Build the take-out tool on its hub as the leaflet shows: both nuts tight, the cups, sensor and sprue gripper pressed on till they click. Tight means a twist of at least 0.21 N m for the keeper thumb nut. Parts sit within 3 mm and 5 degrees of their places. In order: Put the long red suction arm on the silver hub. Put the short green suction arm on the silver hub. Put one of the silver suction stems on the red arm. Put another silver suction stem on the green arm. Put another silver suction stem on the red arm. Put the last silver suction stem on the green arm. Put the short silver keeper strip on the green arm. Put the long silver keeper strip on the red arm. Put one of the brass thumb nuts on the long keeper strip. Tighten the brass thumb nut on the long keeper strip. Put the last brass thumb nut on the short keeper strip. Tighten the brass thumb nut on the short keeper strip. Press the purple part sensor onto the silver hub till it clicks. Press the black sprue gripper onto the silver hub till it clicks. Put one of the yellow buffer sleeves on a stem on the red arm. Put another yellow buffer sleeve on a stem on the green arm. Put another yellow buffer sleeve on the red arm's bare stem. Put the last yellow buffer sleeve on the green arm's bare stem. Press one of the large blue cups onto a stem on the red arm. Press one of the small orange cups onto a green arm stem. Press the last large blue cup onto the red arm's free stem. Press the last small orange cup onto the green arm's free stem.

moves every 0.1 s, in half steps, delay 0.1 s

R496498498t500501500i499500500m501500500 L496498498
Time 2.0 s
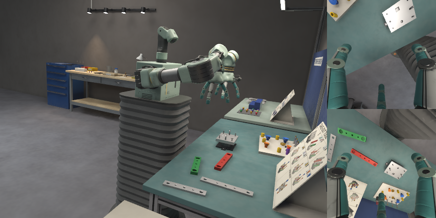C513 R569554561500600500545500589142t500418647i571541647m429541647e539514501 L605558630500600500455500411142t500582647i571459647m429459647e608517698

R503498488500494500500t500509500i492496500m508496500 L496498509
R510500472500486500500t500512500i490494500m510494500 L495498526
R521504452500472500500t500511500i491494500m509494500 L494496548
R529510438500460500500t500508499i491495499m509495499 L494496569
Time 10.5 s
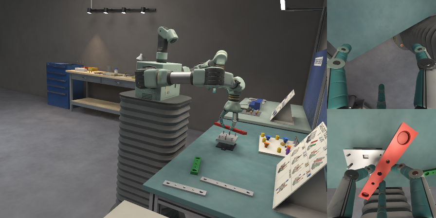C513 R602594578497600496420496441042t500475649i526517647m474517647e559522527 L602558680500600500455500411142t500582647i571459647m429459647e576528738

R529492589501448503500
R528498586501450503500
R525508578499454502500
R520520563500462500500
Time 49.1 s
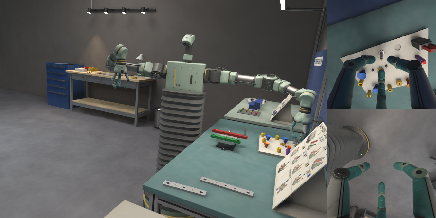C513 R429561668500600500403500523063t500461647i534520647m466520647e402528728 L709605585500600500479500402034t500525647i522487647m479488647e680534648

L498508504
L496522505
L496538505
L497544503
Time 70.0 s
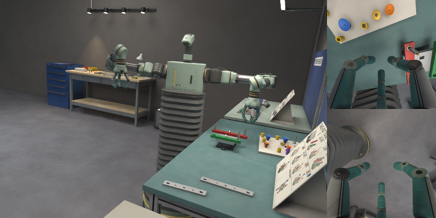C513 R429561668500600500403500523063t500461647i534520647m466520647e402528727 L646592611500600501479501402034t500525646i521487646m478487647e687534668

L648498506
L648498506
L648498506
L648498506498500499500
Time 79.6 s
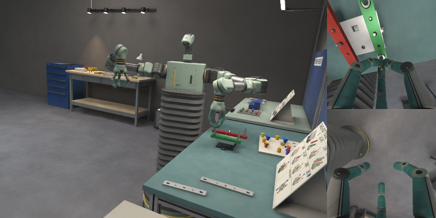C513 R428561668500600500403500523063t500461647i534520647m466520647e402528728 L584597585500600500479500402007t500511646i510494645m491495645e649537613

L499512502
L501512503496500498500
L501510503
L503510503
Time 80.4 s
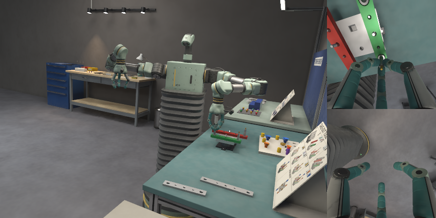C513 R428561668500600500403500523063t500461647i534520647m466520647e402528728 L583601585501600498479498402007t500511646i510494645m491495645e648539613

hold
hold
Lt500491496i489507494m511506494
L502498501t500497499i496502498m504502498
L502496501t500501500i501500500m499500500
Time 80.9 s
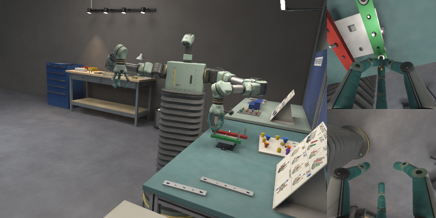C513 R428561668500600500403500523063t500461647i534520647m466520647e402528728 L583602585501600498479498402007t500512646i511494646m491495645e648540612

L502494501t500502500i502499500m498499500
L501482503t500503500i502499500m497499500
L502466501t500504500i503498500m497498500
L503446499t500512500i510494500m489494500
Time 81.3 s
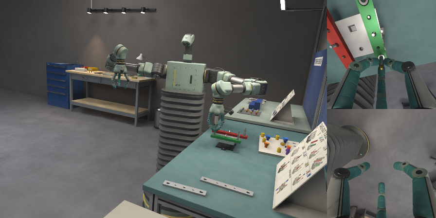C513 R428561668500600500403500523063t500461647i534520647m466520647e402528728 L583601585501600498479498402012t500515646i513493646m489494646e648539612

L506434492500502500500t500520500i517490501m482489501
L515436470502504501500t500522500i520488501m479488501
L523448447502506501500
L527474433504508502500t500508500m491495500
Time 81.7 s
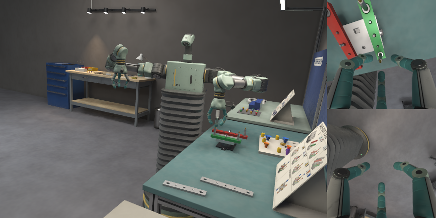C513 R428561668500600500403500523063t500461647i534520647m466520647e402528728 L584592583501600498478498402054t500536647i530483647m470483647e648535612

L526494435504508502500
L520498454
L513490475502506501500
L507486490
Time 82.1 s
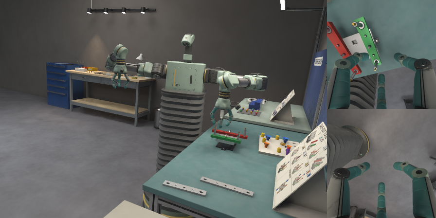C513 R428561668500600500403500523063t500461647i534520647m466520647e402528728 L588590573500600500475500403066t500541647i535480647m465480647e647532612

hold
L502492501
hold
hold
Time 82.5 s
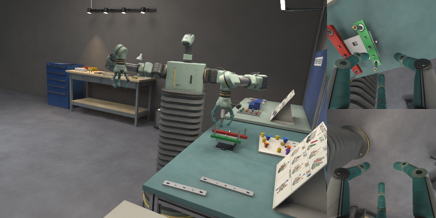C513 R428561668500600500403500523063t500461647i534520647m466520647e402528728 L588589573500600500473500404066t500541647i535480647m465480647e647531611

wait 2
B503498500
B510495500
B517491500
B524487500
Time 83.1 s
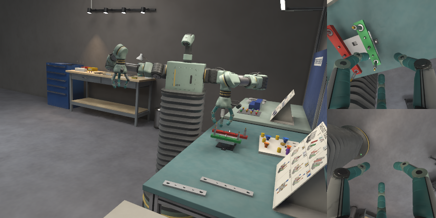C513 R428561667500600500403500523063t500461647i534520647m466520647e401528726 L588588572500600500473500404066t500541647i535480647m465480647e646531610

B531484500
B538481500
B543478500
B547475500
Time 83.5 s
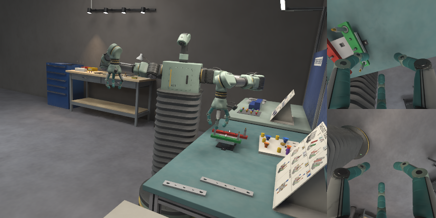C513 R418561656500600500403500523063t500461647i534520647m466520647e392528715 L578589561500600500473500404066t500541647i535480647m465480647e636531600

B551473500
B554472500
B557471500
B559469500
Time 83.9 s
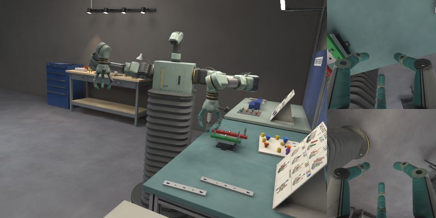C513 R403561639500600500403500523063t500461647i534520647m466520647e376528698 L563588544500600500473500404066t500541647i535480647m465480647e621531582

B560469500
B559469500
B557470500
B555471500
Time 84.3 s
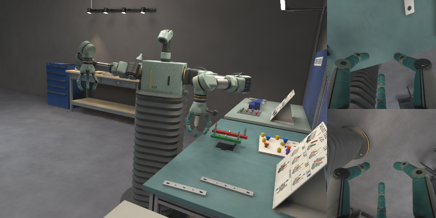C513 R384561618500600500403500523063t500461647i534520647m466520647e358528678 L544589522500600500473500404066t500541647i535480647m465480647e603531562

B552473500
B548475500
B544478501
B539480500
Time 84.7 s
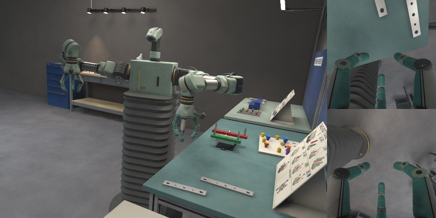C513 R368561600500600500403500523063t500461647i534520647m466520647e342528660 L528589504500600500473500404066t500541647i535480647m465480647e587531544

B532483500
B525486500
B519490500
B512494500
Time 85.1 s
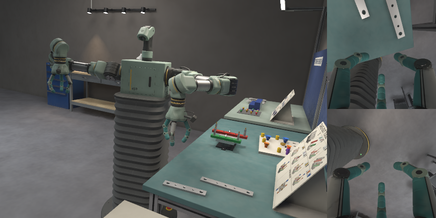C513 R359562588500600500403500523063t500461647i534520647m466520647e332528648 L518589493500600501473501404066t500541647i535480647m465480647e577531532

hold
hold
hold
hold
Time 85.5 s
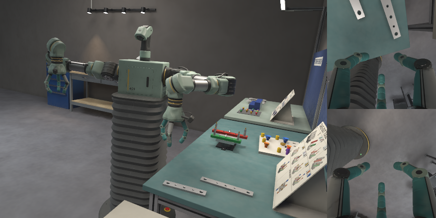C513 R356561585500600500403500523063t500461647i534520647m466520647e329528645 L516588490500600500473500404066t500541647i535480647m465480647e575531529

hold
L500500496
L509498484
L523500468500502500500
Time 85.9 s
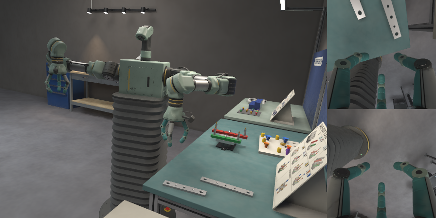C513 R356561585500600500403500523063t500461647i534520647m466520647e330528645 L516589490500600500473500404066t500541647i535480647m465480647e575531529

L536502444500504500500
L547512422500506500500
L555528404500508500500
L559548395498510499500
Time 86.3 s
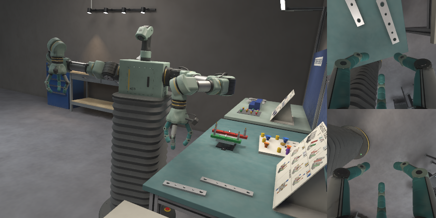C513 R356561585500600500403500523063t500461647i534520647m466520647e330528645 L519589485500600501472501404066t500541647i535479647m465480647e574531528

L555574404498510499500
L545592422498510499500
L533598449498508499500
L519592471498508499500
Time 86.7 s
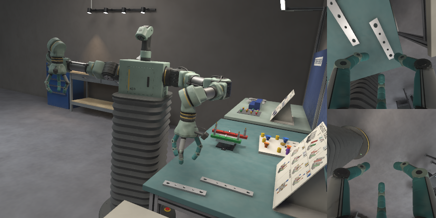C513 R356561585500600500403500523063t500461647i534520647m466520647e330528645 L528599468500600501467501406066t500541647i535479647m465480647e568535525

L511574490
L503554497
L502532501
hold
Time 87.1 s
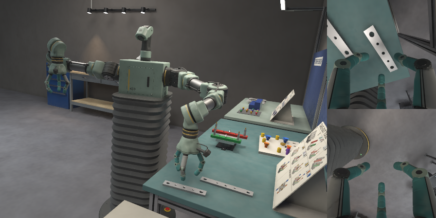C513 R356561585500600500403500523063t500461647i534520647m466520647e330528645 L530612464500600501464501407066t500541647i535479647m465480647e565542524

hold
hold
hold
L502512501
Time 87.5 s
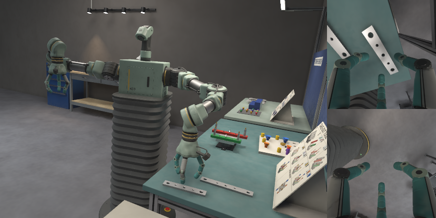C513 R356561585500600500403500523063t500461647i534520647m466520647e330528645 L530614464500600500464501407066t500541647i535479647m465480647e565543524

L502526501499500502500
L502542501
L501548503
L501544503
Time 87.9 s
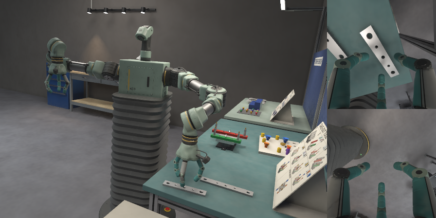C513 R356561585500600500403500523063t500461647i534520647m466520647e330528645 L530618463500600500464500407066t500541647i535479647m465480647e564545524

L501536503
L501522503
hold
hold
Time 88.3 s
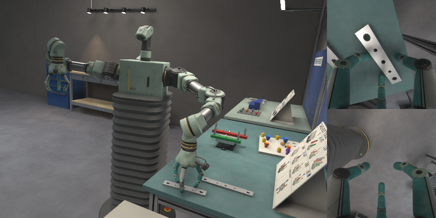C513 R356561585500600500403500523063t500461647i534520647m466520647e330528645 L530624464500600500464500407066t500541647i535479647m465480647e563549524

hold
hold
Lt500488502i491505500m509505500
Lt500489502
Lt500484499
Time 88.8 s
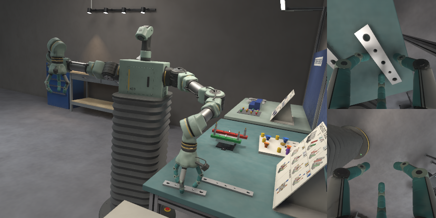C513 R356561585500600500403500523063t500461647i534520647m466520647e330528645 L530624463500600500464500407063t500539647i534480647m466480647e563549524

Lt500482496i495503499
Lt500482496i498502500
Lt500484496i497503499m503503500
L503500503i497506499m503506500
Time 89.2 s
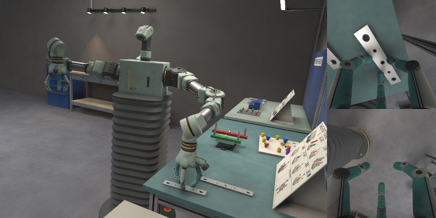C513 R356561585500600500403500523063t500461647i534520647m466520647e330528645 L530624463500600500464500407039t500519646i526483647m473482647e563549524

Li497508498m504508499
Li497509498m504510498
Li497511497m504512496
Li497512497m504513496
hold
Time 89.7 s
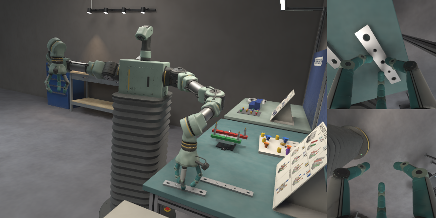C513 R356561585500600500403500523063t500461647i534520647m466520647e330528645 L530623463499600500464500407038t500518647i526484647m473483647e563549524

hold
L504486502
L505466504
L507438510
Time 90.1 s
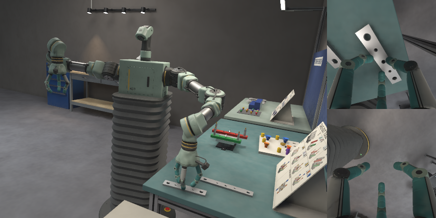C513 R356561585500600500403500523063t500461647i534520647m466520647e329528645 L530623464500600500464500407038t500521648i526486646m474486646e563549524

L510412517
L522394536500502500500
L532386556
L545392576501502498500
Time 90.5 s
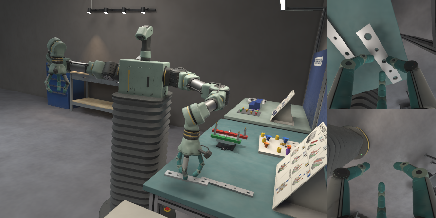C513 R356561585500600500403500523063t500461647i534520647m466520647e330528645 L532611466500600500463500407038t500522648i526487646m474487646e568542526

L556402592503502499500
L564418604
L569430613503504499500
L572444619
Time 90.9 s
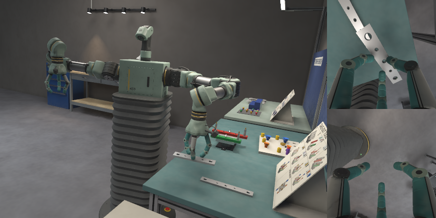C513 R356561585500600500403500523063t500461647i534520647m466520647e330528645 L539597478500600500462500407037t500522648i526487646m474487646e581534534

L575452624503504499500
L576462627
L576468627504502500500
L576474627504502500500
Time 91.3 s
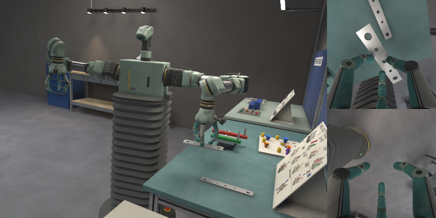C513 R356561585500600500403500523063t500461647i534520647m466520647e330528645 L552589498501600501461501408037t500522648i526487646m474487646e596530549

L576478627
L577480628503504499500
L577484628
L577488629503504499500
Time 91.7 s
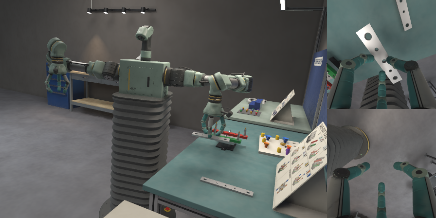C513 R356561585500600500403500523063t500461647i534520647m466520647e330528645 L563586518501600502459502409037t500522648i526487646m474487646e608531567

L577490629
L577492629503502499500
L577494629504502500500e522522649
L575496629e512520652
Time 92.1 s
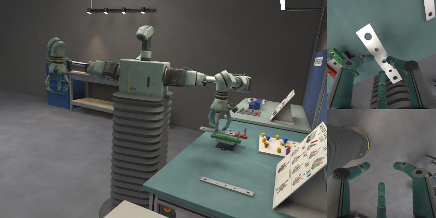C513 R356561585500600500403500523063t500461647i534520647m466520647e329528645 L575585537501600502458503409037t500522648i526487646m474487646e615534589

L575496629503502499500e501516653
L575498629503504499500e490508657
L575498629e480498661
L573498623e470492655
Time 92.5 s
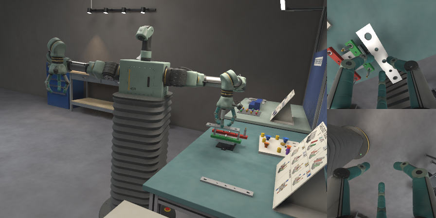C513 R356561585500600500403500523063t500461647i534520647m466520647e329528645 L585585554501600504457504410037t500522648i526487646m474487646e616537614

L570500616503502499500e464488643
L558508597
L543520576503502499500
L528528547
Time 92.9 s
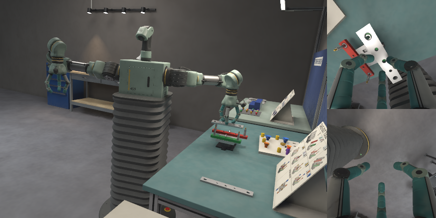C513 R356561585500600500403500523063t500461647i534520647m466520647e329528645 L597585574502600505456505410037t500522648i526487646m474487646e612536637

L513530525
L507522510
hold
hold
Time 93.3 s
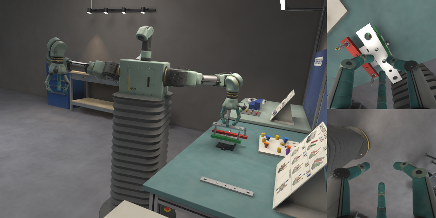C513 R356561585500600500403500523063t500461647i534520647m466520647e329528644 L599590578502600505455506411037t500522648i526487646m474487646e609537644

hold
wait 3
L499500502
hold
hold
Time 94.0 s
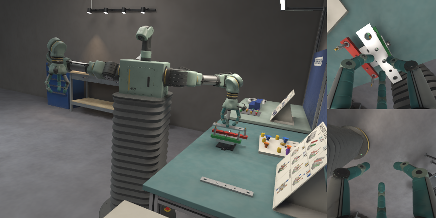C513 R356561585500600500403500523063t500461647i534520647m466520647e329528644 L600591578502600505455506411037t500522648i526487646m474487646e609537644

L499498502
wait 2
L500498504497500501500
L499500508492500503500
L499502513489500504500
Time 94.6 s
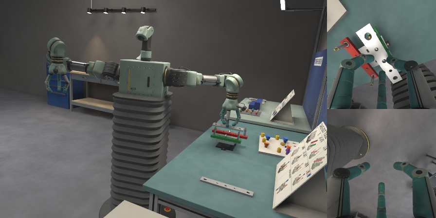C513 R356561585500600500403500523063t500461647i534520647m466520647e329528645 L599591578502600505455506411037t500522648i526487646m474487646e609537644

L499506513489500506500
L500508511486500507500
L501512507486500507500e479536532
L501512507485500509500e477540533
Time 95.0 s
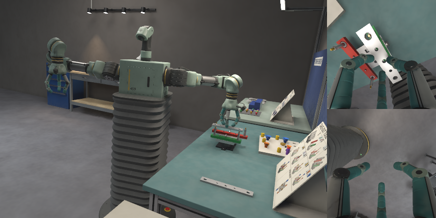C513 R356561585500600500403500523063t500461647i534520647m466520647e329528645 L599592579499600498455498411037t500522648i526487646m474487646e606540649

L502514505485502509500
L500512504488502508500
L501514503
L501512503495500502500
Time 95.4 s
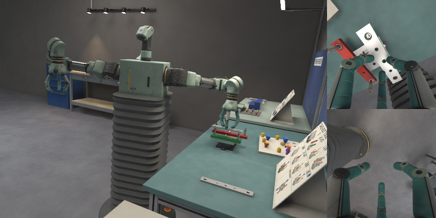C513 R356561585500600500403500523063t500461647i534520647m466520647e329528645 L599594580494599491455490411037t500522648i526487646m474487646e603546654

L502512501
L502512501
L500514500
L499514502
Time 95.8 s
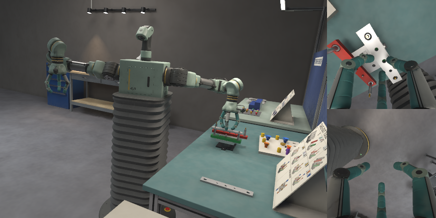C513 R356561585500600500403500523063t500461647i534520647m466520647e329528645 L599597579494599490455488412037t500522648i526487646m474487646e602548655

L499512502
L501512503
L501512503
L501514503
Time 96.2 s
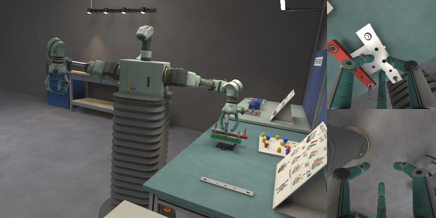C513 R356561585500600500403500523063t500461647i534520647m466520647e329528645 L599599580494599490455488412037t500522648i526487646m474487646e601549655

L501512503
L499514502
L500512500
L500512500
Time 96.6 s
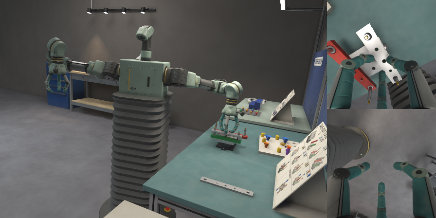C513 R356561585500600500403500523063t500461647i534520647m466520647e329528645 L599601580494599490455488412037t500522648i526487646m474487646e601550655

L502512501
L501514503e496514498
L501514503
L499512502
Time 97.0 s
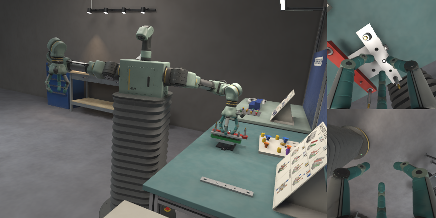C513 R356561585500600500403500523063t500461647i534520647m466520647e329528645 L599604580494599490455488412037t500522648i526487646m474487646e601551655

L499512502
L499510502
hold
hold
